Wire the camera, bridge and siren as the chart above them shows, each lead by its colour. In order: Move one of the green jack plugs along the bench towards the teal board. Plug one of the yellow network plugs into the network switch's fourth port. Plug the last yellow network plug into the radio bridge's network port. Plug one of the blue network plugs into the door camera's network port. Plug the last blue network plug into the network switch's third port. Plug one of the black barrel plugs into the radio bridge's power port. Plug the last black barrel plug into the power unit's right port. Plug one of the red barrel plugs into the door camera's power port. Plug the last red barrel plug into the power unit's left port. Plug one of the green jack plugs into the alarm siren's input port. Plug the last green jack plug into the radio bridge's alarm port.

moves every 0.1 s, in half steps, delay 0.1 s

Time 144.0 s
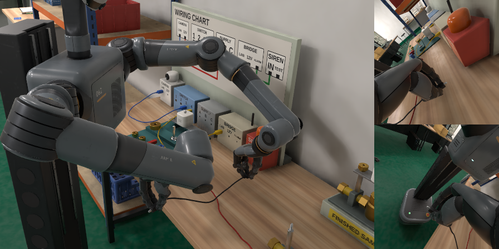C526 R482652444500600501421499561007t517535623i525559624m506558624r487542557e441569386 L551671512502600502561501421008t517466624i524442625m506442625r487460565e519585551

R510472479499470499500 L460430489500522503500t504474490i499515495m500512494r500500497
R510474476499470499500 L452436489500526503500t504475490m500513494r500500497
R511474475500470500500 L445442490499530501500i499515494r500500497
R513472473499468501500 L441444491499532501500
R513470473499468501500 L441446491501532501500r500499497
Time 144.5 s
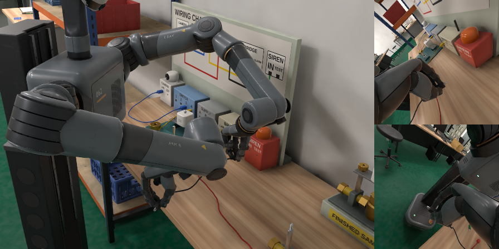C526 R485644437500600501407500537007t517535623i525559624m506558624r487542557e443567387 L539653509500600500541500409007t516465623i524442625m506442624r487460561e517570556

R514470475500470500500 L441446491501532501500
R513474476500472500500 L443450491501530501500
R509478477497474500500 L449454491501526501500r500499499
R507484484497480500500 L463466494501520501500
R504490493500488500500 L477478497500512500500
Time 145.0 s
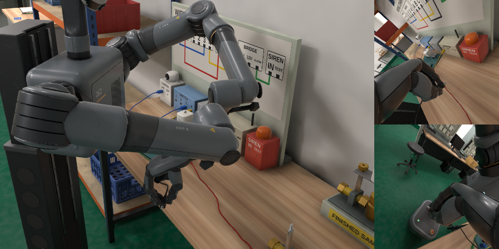C526 R488637430500600501401500510007t517535623i525559624m506558624r487542557e444565388 L523639506500600501513501401007t516465623i524442625m506442624r487459558e513559559

R501496499500494500500 L489492500
L497498500
L500500500500500503500
hold
L500500500500500500500
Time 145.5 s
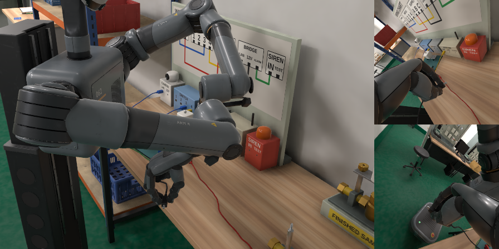C526 R489636429500600501400500504007t517535623i525559624m506558624r487542557e445565388 L520636506500600501508501400007t516465623i524442625m506442624r487458557e512557559

hold
B500500503
B500500512
B500500525
B500500537
L501500504 B500500548
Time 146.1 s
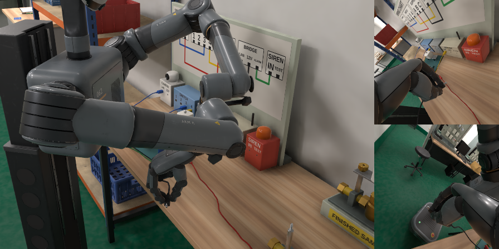C526 R491636432500600501400500501007t517535623i525559624m506558624r487542557e449565390 L520636509500600501511501401007t516465623i524442625m506442624r487458557e510557562

R501498504 B500500557
L500500503 B500500565
R501500501 B500500570
B500500575
B500500577
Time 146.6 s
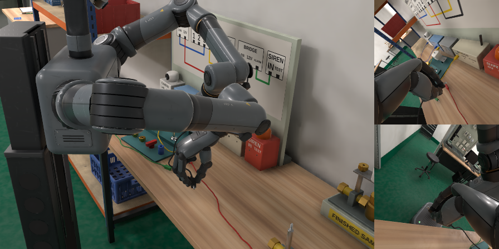C526 R507636451500600501402500479007t517535623i525559624m506558624r487542557e475565400 L518636533500600501532501405007t516465623i524442625m506442624r487458557e496557582

L499498501 B500500578
B500500577
B500500574
B500500568
B500500561
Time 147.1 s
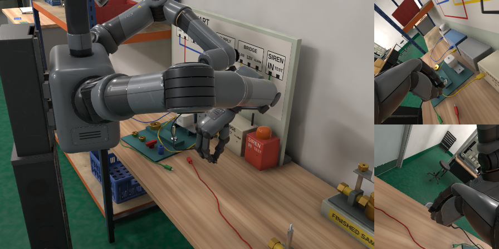C526 R520636480499600500412500452007t517535623i525559624m506558624r487542557e504565422 L507636562500600501558501419007t516465623i524442625m506442624r487458557e472557603

B500500552
B500500542
L500500497 B500500531
R500500497 B500500519
Lt505475490r500499499
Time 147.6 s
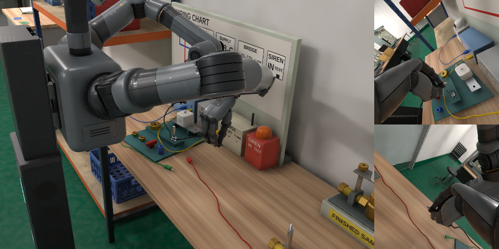C526 R524636501499600500423500437007t517535623i525559624m506558624r487542557e518565441 L496636579500600500572501431007t516465623i524442625m506442624r487458557e454557612

R499500496
hold
Rt502522492i499487495r500501499 L501500499
L500500500
hold
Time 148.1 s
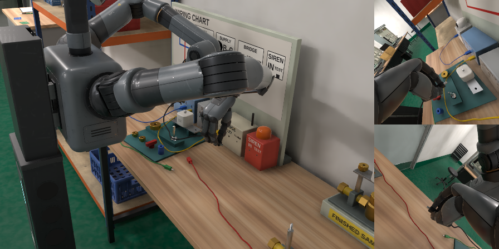C526 R524636501499600500423500436007t516535623i525559624m506558624r486543557e519565441 L495636579499600501573501432007t517465623i524442625m506442624r486457556e453557613

hold
hold
R501502501500498500500 L507510504500504500500
R504504504500496500500 L517522514501508499500
R508508509500494500500 L532540524503516497500
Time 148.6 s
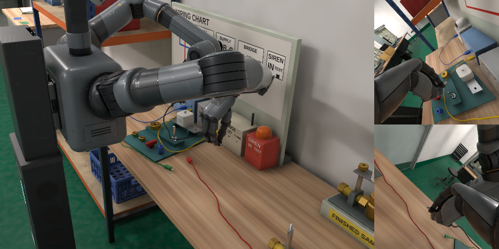C526 R524636501499600500424500435007t516534623i525558624m506558624r486543556e519565442 L496637579499600501572501431007t517465623i524442625m506442624r486457556e454557613

R511510511500492500500 L548552531503522497500
R513512513500490500500 L556560534504526496500
R511514514500490500500 L558562533503526494500
R508510511500494500500 L549560527501520496500
R504506507501496499500 L538558524501514496500
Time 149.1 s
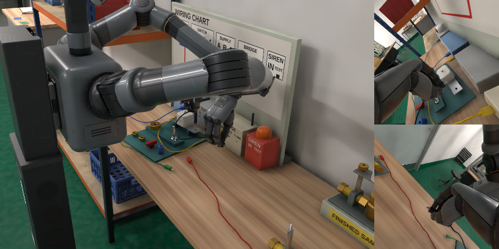C526 R527639504499600500429499430007t516534623i525558624m506558624r486543556e522565446 L509651587503600503557501418007t517466623i524442625m506442624r486457556e460564610

L524556518501508496500
L514552511
L508540506
L506524503
L503510500
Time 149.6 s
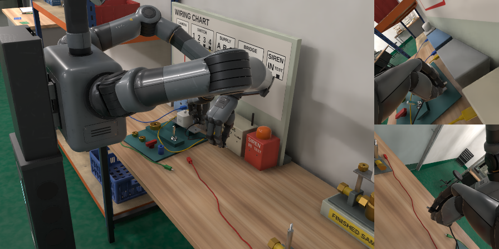C526 R527640505500600501430500428007t516534623i525558624m506558624r486543556e522566447 L516665591504600503552501414007t517466623i524442625m506442624r486457556e464573609

L500502500
Rt504523491
R499500501
L500500500
L506504500499500501500
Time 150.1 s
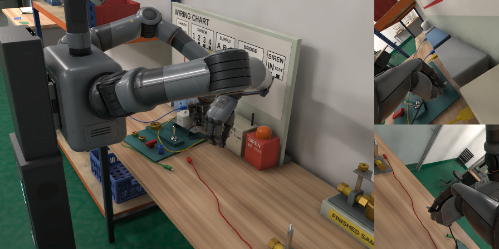C526 R527640506500600501430500428007t516534623i525558624m506558624r486543556e522566447 L516667592505600503552501414007t517466623i524442625m506442624r486457556e464574609

L510510501497500503500
L513512504499498504500
L516512507499498504500
L514508506
L510500501
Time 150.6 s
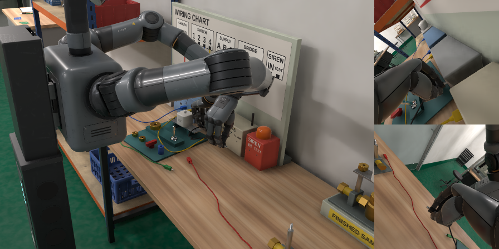C526 R527640506500600501430500428007t516534623i525558624m506558624r486543556e522566447 L519669593501600502552501415007t517466623i524442625m506442624r486457556e466577607

L504498501
hold
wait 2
L500500503
L499500504
L501502504
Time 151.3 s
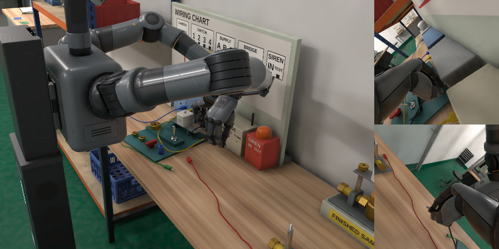C526 R527640506500600501430500428007t516534623i525558624m506558624r486543556e522566447 L520669593502600502552501415007t517466623i524442625m506442624r486457556e467578607

L504500504
L507500504
L507500504
hold
R500500500 L503500503
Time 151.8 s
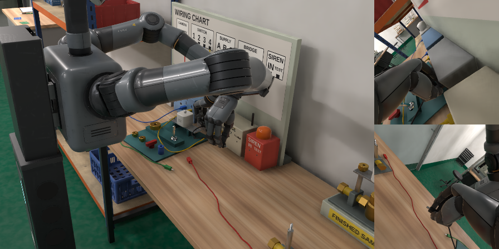C526 R527640505500600501430500428007t516534623i525558624m506558624r486543556e522566447 L521669594502600502552501415007t517466623i524442625m506442624r486457556e467578607

hold
hold
L507500504503500494500t504470487i499517493m500514493
L511500509506500489500t506461480i498522490m500518490
L513500510509500486500t506460479i498523489m500519490
L514500509509500486500t508460479
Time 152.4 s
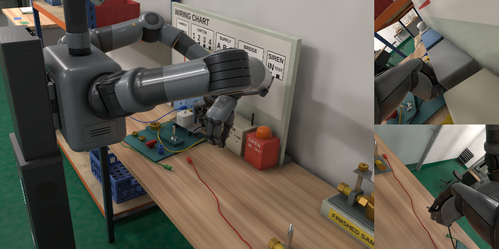C526 R527640505500600501430500428007t516534623i525558624m506558624r486543556e522566447 L522669595506600504552500415006t515465623i524443625m506442624r486457556e467578607

L514500509506500489500t509460478m500520489
hold
hold
L503500503
L494500500500500500500
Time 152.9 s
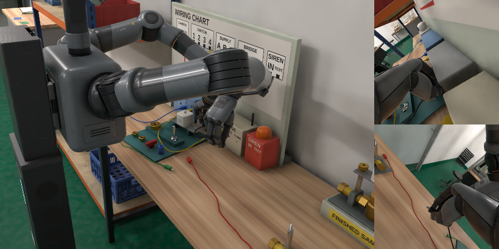C526 R527640505500600501430500428007t516534623i525558624m506558624r486543556e522566447 L523670595512599507552500415006t515465623i524443625m506442624r486457556e466577607

L493500499
Lt506469485i499518492m500515492
Lt501489497i499506498m500505498
Lt499500500i500499500m500499500
L499498499t499501500
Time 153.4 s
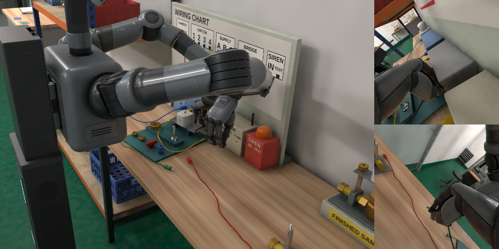C526 R527640505500600501430500428007t516534623i525558624m506558624r486543556e522566447 L522670595512599507552500415008t517466624i524442625m506442624r486457556e466576607

L497496497t499501500i500498500m500498500
L499488496t500501500i500498500m500498500
L499476496t500505500i501494500m500494500r500501502e497482497
L493456496t500506500i501494500m500493500r500501505e490468501
L486440494t500504500m500496500r500501505e482460507
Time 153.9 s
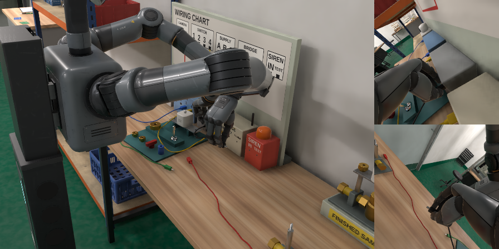C526 R527640506500600501430500428007t516534623i525558624m506558624r486543556e522566447 L522666594511599507552500415017t516470624i525437625m506437624r487458557e466574607

L467434496497494503500r500501505e473458515
L446438497496488507500t501500500r500501505
L425448501494482508500r500501505
R499500501500498500500 L409458505494478508500
R497500508500496500500 L404462511493476510500
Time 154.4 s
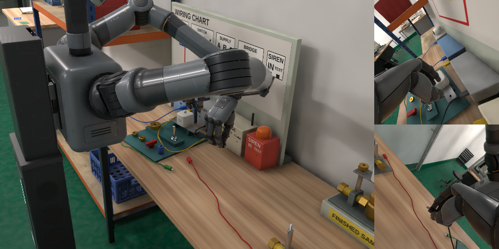C526 R527640505500600501430500428007t516534623i525558624m506558624r486543556e522566447 L508650594507600505561500420023t517473624i525434625m506434624r487459566e457563612

R496500518500490500500 L404464514493474510500
R491500531500482500500 L402472515494472508500
R490502544499476499500 L402480518496472507500
R489498557499470499500 L400490518499470504500e426488537
R486496565500466500500 L395498520500466503500e421492534
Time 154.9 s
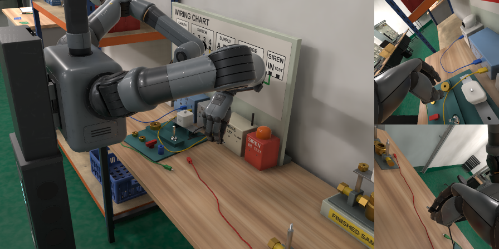C526 R526640513500600500442500418007t516534623i525558624m506558624r486543556e525565454 L481642598501600501578500438023t517473624i525434625m506434624r487459566e439558625

R484498569500464500500 L394502521499466501500
R486502568500462500500 L395500522499468501500
R488502568500462500500e501494575 L397500527500466503500
R490502569500464500500e497494576 L397502527500466503500
R487502569501464499500e494498574 L400502524500468503500
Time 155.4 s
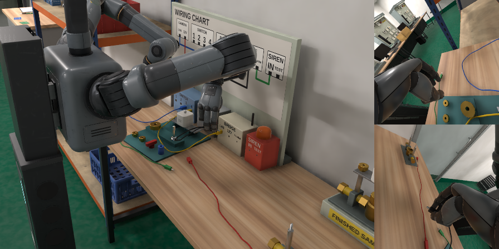C526 R522640532499600499474499403007t516534623i525558624m506558624r486543556e528565475 L453642604500600500594500465023t517473624i525433625m506434624r487459567e413559633

R484504569503464500500e486490573 L408502518501472501500
R484504566501462501500e477482573 L429500511501478501500
R486502565501462499500e476488569 L453500507499484501500
R490504566501464499500e477498562 L477500506
R497510565501464499500
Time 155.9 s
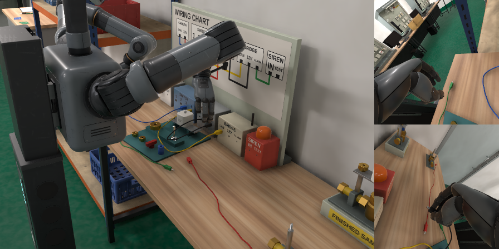C526 R518641551500600499509499400007t516534623i525558624m506558624r486543556e524562496 L434642608500600500599500484023t517473624i525433625m506434624r487459567e386566634

R510518555501464499500 L500500500501500501500
R524528544501464499500
R540542528503466497500
R551554517504468496500
R551562511503474497500
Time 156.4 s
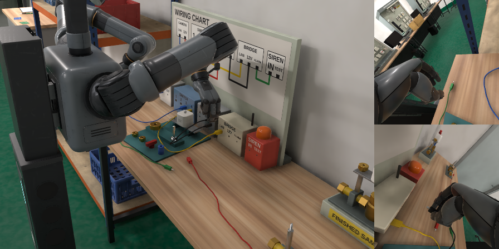C526 R524649564501600500541499409007t516534623i525558624m506558624r486543556e520565507 L433642608500600500599500484023t517473624i525433625m506434624r487459567e385566634

R542562509503482497500
R525556506503490497500
R511546506 L500500500
R503532503501498499500
R503518500
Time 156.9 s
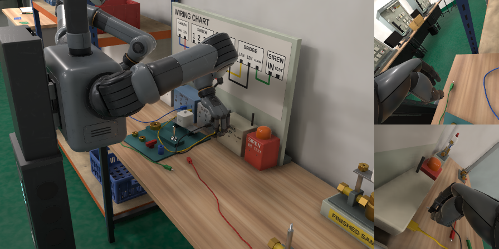C526 R532664566502600501552500414007t516534623i525558624m506558624r486543556e521573510 L433642608500600500599500484023t517473624i525433625m506434624r487459567e385566634

hold
hold
R499500499
hold
R500502500
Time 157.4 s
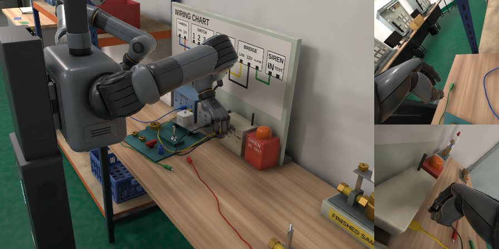C526 R532665566503600502552500415007t516534623i525558624m506558624r486543556e522574511 L433642608500600500599500484023t517473624i525433625m506434624r487459567e385566634

R504508501
R507514504
R510516507500500497500
R513514507
R511510506
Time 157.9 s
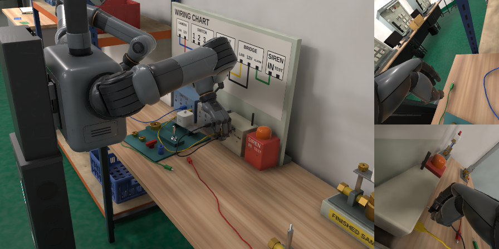C526 R534668567504600502552499415007t516534623i525558624m506558624r486543556e521576512 L433642608500600500599500484023t517473624i525433625m506434624r487459567e385566634

R508504506
hold
hold
hold
R503496500
R504496501
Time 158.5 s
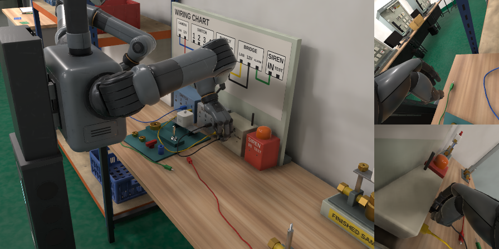C526 R535669568504600502552499415007t516534623i525558624m506558624r486543556e521578513 L433642608500600500599500484023t517473624i525433625m506434624r487459567e385566634

R504496501
R506498503
R507500504
R507500504
hold
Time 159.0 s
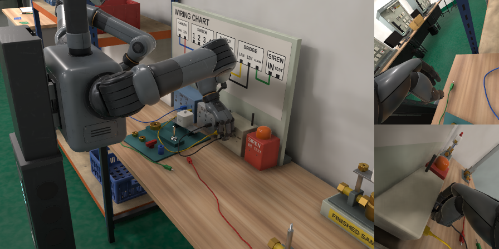C526 R536669569504600501552499415007t516534623i525558624m506558624r486543556e521578513 L433642608500600500599500484023t517473624i525433625m506434624r487459567e385566634

hold
hold
R507500504504500493500t506533484i499482492m500484492
R510500507510500487500t506537480i498480490m500482490
R513500507510500484500t507538480i498479491m500481490
R514502509510500484500i498478490
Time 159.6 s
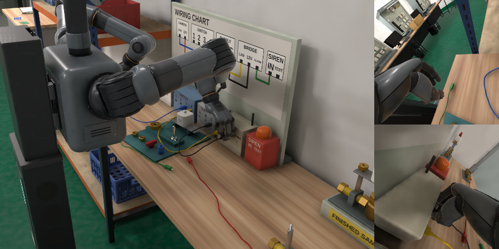C526 R537669569508600504552500415007t515535623i525558624m506558624r486543556e521577513 L433642608500600500599500484023t517473624i525433625m506434624r487459567e385566634

R514500509507500490500m500480489
hold
hold
hold
R503500500
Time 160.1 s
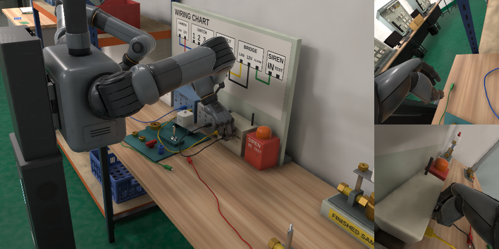C526 R538669570514599508552500415006t515535623i524558624m506558624r486543556e521577513 L433642608500600501599500484023t517473624i525433625m506434624r487459567e385566634

R497500494500500500500
R496500493t509538480
Rt506530487i499484493m500485493
R497500497t501511497i500494498m500495498
R500498497t499500500i500501500m500501500 L500500497
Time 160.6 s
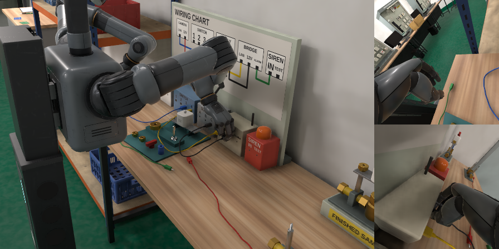C526 R538669569514599508552500415007t516534623i524557624m506557624r486543556e521576513 L433642608500600500599500484023t517473624i525433625m506434624r487459567e385566634

Rt499499500i500501500m500502500
R499494496t499499499i500502500m500502500
R497486497t500499499i500502500m500502500
R496474499t500496499i501506500m500505500r500499502
R493456496t501496500m500506500r500498505
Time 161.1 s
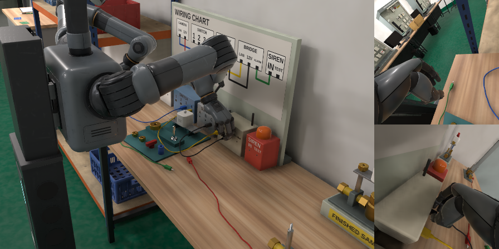C526 R537667569514599508552500415013t515531623i525560624m506560624r486543556e521575512 L434642608500600500599500484023t517473624i525433625m506434624r487459567e385566634

R489440486499502501500r500497506
R483434466496510504500t501499501i500502500r500498507e502452467
R479436442494518508500r500499505
R482444422494524511500r500500504
R485454411494530514500
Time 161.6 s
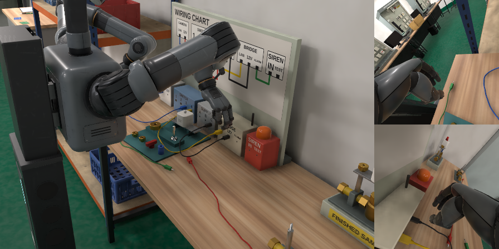C526 R533651559511599505544500410022t516527624i525565624m506566624r487540565e522565504 L433642608500600500599500484023t517473624i525433625m506434624r487459567e385566634

R485464408494534514500 L510500493500498500500
R482472408494534514500 L523500483500494500500
R485484414496534510500 L541506468501490501500
R489494421497536506500 L558510451501488501500
R495504424497538503500 L572512439501484499500e617476499
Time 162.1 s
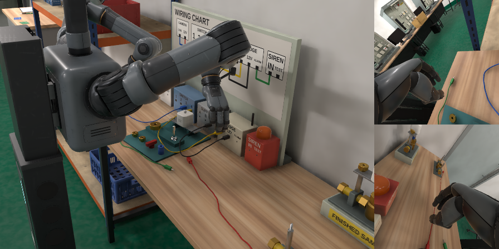C526 R528643535501600500515500401022t517527624i525566624m506566624r487540566e525559484 L440643603499600501599501490023t517473624i525433625m506434624r487459567e394564635

R496512425499538501500 L578514434501482499500e620484490
R496516425500538500500 L579514432501482499500e616494483
R499514425499538499500 L579516432499482499500e606500476
R502512428497538500500e493504436 L578516434499482499500e598504471
R502514428499538501500i500501500e489504435 L578516434500482497500
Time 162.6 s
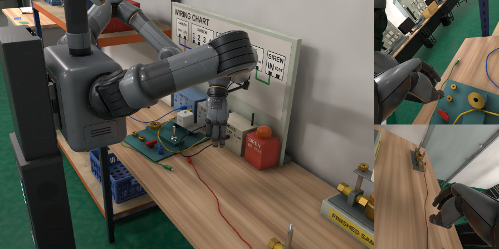C526 R527646515501600500479500402022t517527624i525566624m506566624r487540566e526561465 L461647585498600502600502506023t517473624i525433625m506434624r487459567e427560631

R499514428500538500500 L579514432500482497500
R496514428499538499500 L581512428501482499500
R499510428499538499500 L581514428501482499500
R502508428499536499500 L581516431500482497500
R502508428497536500500 L585512432500482497500
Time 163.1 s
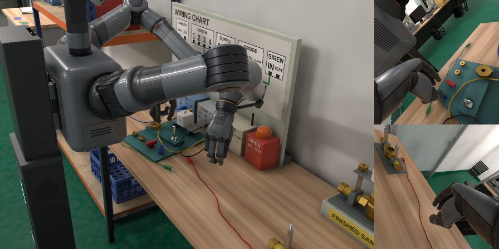C526 R527649495502600499446500416022t517527624i525566624m506566624r487540566e521563446 L482651566498600504597501523023t517473624i525433625m506434624r487459567e451565620

R502508428497536500500 L584508434499482499500e562524441
R500510426500538500500 L575514437499484499500
R496510428500538500500 L562524444501486499500
R496510431497534500500 L544540459501490499500
R497510435497532500500 L528552475500492497500
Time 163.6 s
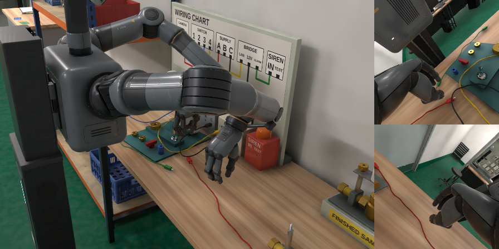C526 R527652475501600498420500440022t517527624i525567624m506566624r487540566e510568427 L501656549497600504593501537023t517473624i525433625m506434624r487459567e467573604

R497508452497526500500 L513562490
R496506470499516499500 L504562496
R499502487 L500546500
R500500497500502500500 L499528501
L500512500
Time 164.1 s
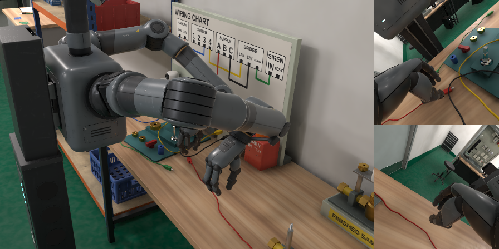C526 R527653465501600497411500453022t517527624i525567624m506566624r487540566e501572418 L504671546497600504592501540023t517473624i525433625m506434624r487459567e472583599

L500504500
hold
hold
L504506490500502500500t500501500i500499500m500499500
L510514479500504500500m500498500
L513520473500506500500
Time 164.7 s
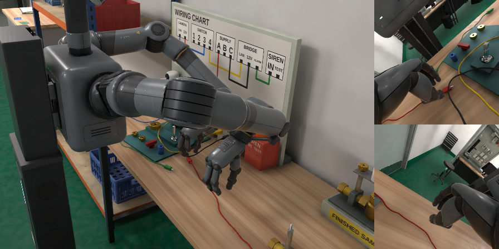C526 R527653465501600497411500454022t517527624i525567624m506566624r487540566e501572418 L504673545498600504592500539023t517473624i525433625m506434624r487459567e472585598

L511526475500506500500
L506530486
L500530500
L496522513
L491512520
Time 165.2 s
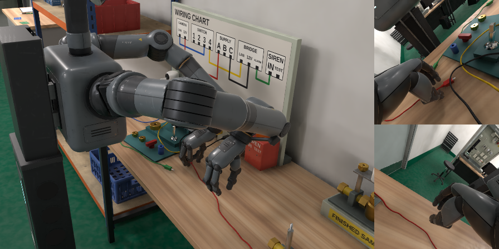C526 R527653465501600497411500454022t517527624i525567624m506566624r487540566e501572418 L506680541498600504593501536025t517474624i525433625m506432624r487459567e475591592

L491504523
L491502523
L493502518
L496502513
hold
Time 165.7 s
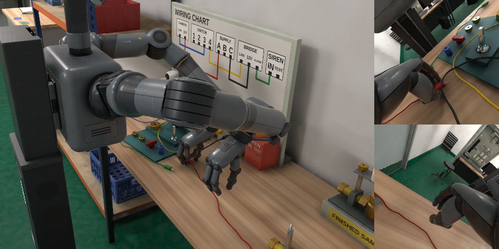C526 R527653465501600497411500454022t517527624i525567624m506566624r487540566e501572418 L504681546498600504593501536025t517474624i525433625m506432624r487459567e473591596

L499500501
Lt500496500i500504500m500503500
Lt500493500i499507500m500505500
Lm500505500
Lt500494499i499507499m500505500
Lt500494499i499507499m500505500
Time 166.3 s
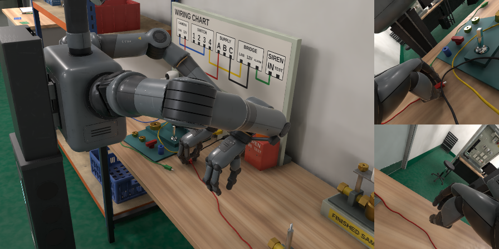C526 R527653465501600497411500454022t517527624i525567624m506566624r487540566e501572418 L504681547498600504593500536015t517469624i525438625m506436625r487459567e473591597

Lt500495500i499506500m500505500
Lt500499500i500501500m500501500
L503500497t501488496i499507497m500506497r500500499
L503498492t503477492i499513495m500511495r500500497
L499492482497498500500t504471488i499516494m500514494
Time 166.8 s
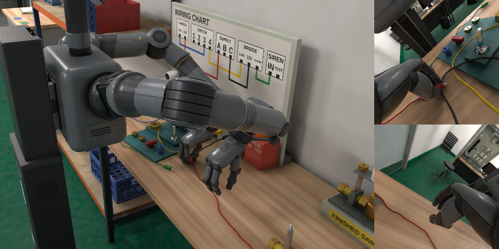C526 R527653465501600497411500454022t517527624i525567624m506566624r487540566e501572418 L504681547498600504593500536009t516467624i524442625m506440625r487459566e473591597

L493482473496494499500r500500497
L486468477494494497500r500500497
L479450484494494497500e490460518
L473432499r500500497
L469422514
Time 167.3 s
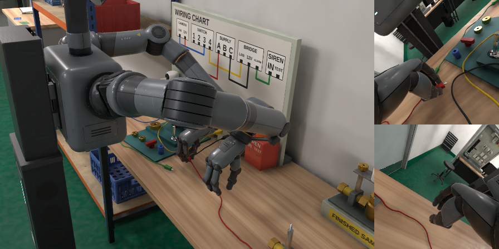C526 R527653465501600497411500454022t517527624i525567624m506566624r487540566e501572418 L502674541499600500592500540007t516466624i524443625m506441625r487459562e472586599

L459428532500502500500r500500497
L448438547500504500500
L439446561500506503500
R500500500 L433450572500506503500r500499499
R501508501 L432454576500506503500
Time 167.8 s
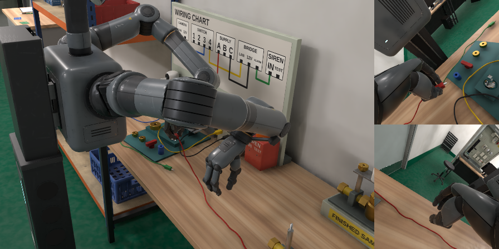C526 R527653465501600497411500454022t517527624i525567624m506566624r487540566e501572418 L490656551500600500593500538007t516466624i524443625m506441625r487459558e461571612

R500520503 L430456575500506503500
R499534501 L432454576501508501500r500499499e414464546
R497546500 L436452575501508501500e409466539
R497548500e520512511 L440456571500506503500e411476532
R499546501 L445462563500506503500
